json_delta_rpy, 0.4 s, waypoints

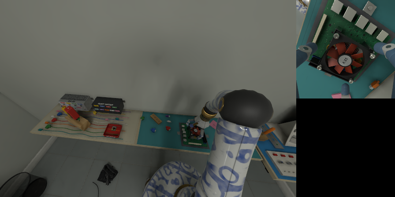R 481 13 80, -1 0 -100, 95 32 -1, 112, tips 0 -64 146, 55 32 146, -56 31 147. Base. Head 25 45. Camera 14 186 754, 64 30 -71, 42 -91 0

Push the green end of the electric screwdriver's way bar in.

{"arm": {"position": {"x": 0.0, "y": 0.0, "z": 44.0}, "rotation": {"roll": 0.2, "pitch": -0.3, "yaw": -0.3}, "thumb": {"thumb_x": 0.0, "thumb_y": -0.2, "thumb_z": 0.0}, "index": {"index_x": 0.0, "index_y": 0.2, "index_z": -0.1}, "middle": {"middle_x": -1.0, "middle_y": 0.1, "middle_z": -0.1}}, "base": {"forward": 0.2, "left": -0.7, "turn_left": 0.0}, "head": {"pan": -0.2, "tilt": 0.0}}
